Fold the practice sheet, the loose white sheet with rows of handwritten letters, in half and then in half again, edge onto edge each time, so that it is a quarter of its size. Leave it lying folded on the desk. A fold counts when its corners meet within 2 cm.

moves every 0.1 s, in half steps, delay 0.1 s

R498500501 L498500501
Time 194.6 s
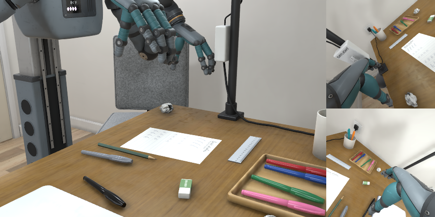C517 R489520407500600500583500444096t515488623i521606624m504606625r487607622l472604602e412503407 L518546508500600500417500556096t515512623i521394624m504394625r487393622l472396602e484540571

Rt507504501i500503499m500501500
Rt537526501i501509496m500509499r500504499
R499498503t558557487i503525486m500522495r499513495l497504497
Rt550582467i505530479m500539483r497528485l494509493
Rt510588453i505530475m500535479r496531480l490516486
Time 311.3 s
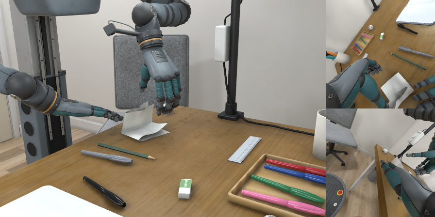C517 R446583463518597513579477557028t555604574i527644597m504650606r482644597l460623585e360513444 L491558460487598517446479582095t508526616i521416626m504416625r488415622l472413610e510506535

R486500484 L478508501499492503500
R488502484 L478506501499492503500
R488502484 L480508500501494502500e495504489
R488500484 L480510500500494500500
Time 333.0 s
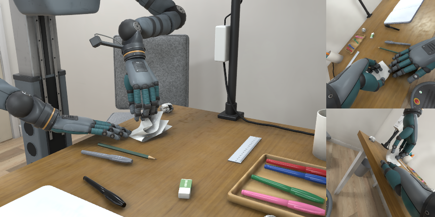C517 R451593460530595507592469525030t555604574i527643597m504654602r482645597l460623585e361518455 L478567473488599508456488589024t517455622i522417625m505416626r488415622l472413610e508511549

Rm499479519 L518474483
L517472483
L515472484
L516472486
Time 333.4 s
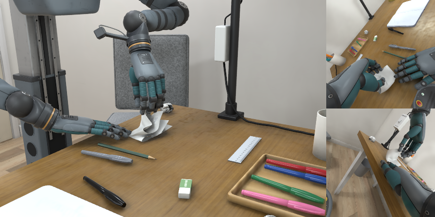C517 R451593460530595507592469525030t555604574i527643597m504654602r482645597l460623585e361518455 L482561468488599508456488589024t517455622i522417625m505416626r488415622l472413610e510508546

L516472488
Rm499478518 L513472490
L512472492
L511476495
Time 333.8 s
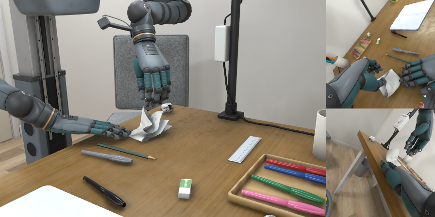C517 R451593460530595507592469525030t555604574i527643597m504654602r482645597l460623585e361518455 L486554465488599508456488589024t517455622i522417625m505416626r488415622l472413610e512505544

R488520497 L511480495
L505488497
hold
Rm498479517
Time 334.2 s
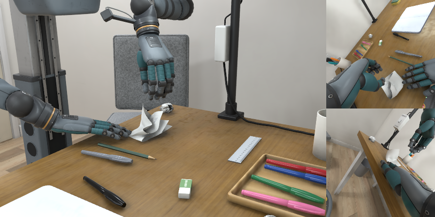C517 R451593460530595508592469525029t555604574i527643597m505653602r482645597l460623585e361518455 L488550464488599508456488589024t517455622i522417625m505416626r488415622l472413610e513503543

L500500500
L499500498497498499500t498515502i499509500m499510499r500510500l500510500
Rm498480517 L493502494496494497500t498526502i499508500m499509499r500509500l500509500
L486502489493490494500e495508485
